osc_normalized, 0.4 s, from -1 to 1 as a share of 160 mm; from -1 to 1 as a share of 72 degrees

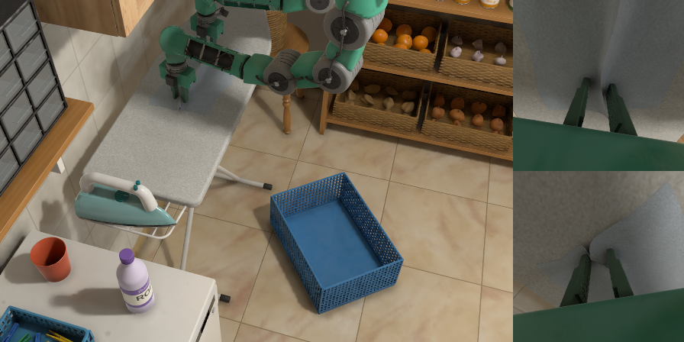R 537 -142 879, 1 1 -100, -97 25 0, 28. L 540 124 879, 0 0 -100, -97 24 0, 28. Base. Camera -123 1463 2218, 19 -63 -76, -96 -29 0

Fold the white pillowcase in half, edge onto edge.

[0.000, 0.002, -0.002, -0.003, 0.002, 0.003, 0.80, -0.001, 0.003, -0.003, 0.000, 0.001, 0.002, 0.81, 0.000, 0.000, 0.000]
